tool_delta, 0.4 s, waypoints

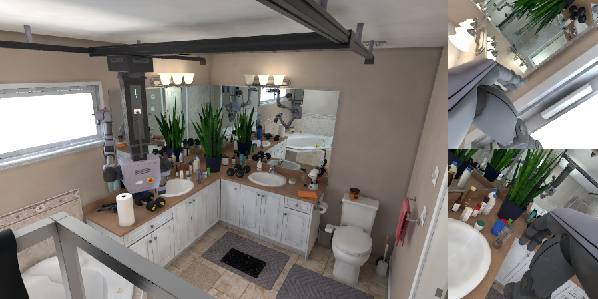R -587 972 2538, 17 93 33, 41 -37 83, 60, tips 15 9 124, 24 84 125, 5 85 125, -14 85 122, -36 85 110. L -1173 396 2390, -81 0 59, -59 0 -81, 96, tips 15 12 123, 26 -105 124, 5 -106 125, -16 -106 122, -40 -102 103. Base. Camera 2222, 0 29 96, 100 -1 0

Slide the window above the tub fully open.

R500500500500500500501t500500500i500500500r500500500l500501500 L546497604501500500500t500500500i500500500m500500500 B500500500
